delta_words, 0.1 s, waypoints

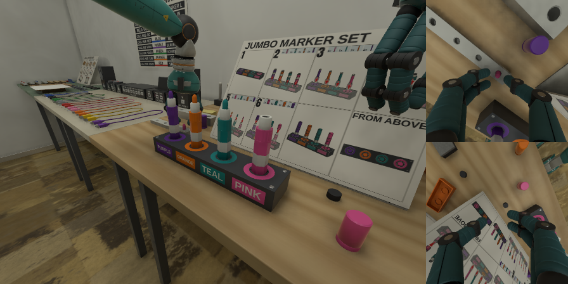R 238 40 220, 0 100 0, -96 0 -29, 35, tips 0 -27 146, 12 26 147, -12 26 147. L -92 165 523, -9 99 7, 99 9 -8, 22, tips 0 20 145, 12 -20 146, -12 -19 146. Base. Head 40 25. Camera 208, 0 42 91, 100 0 0

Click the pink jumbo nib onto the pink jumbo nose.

R right 0 tipaway 0 close 1t500500500i500500500m500500500 L down 10 away 1 ccw 1 close 1t500500500i500499501m500500500 B500500500 E499500
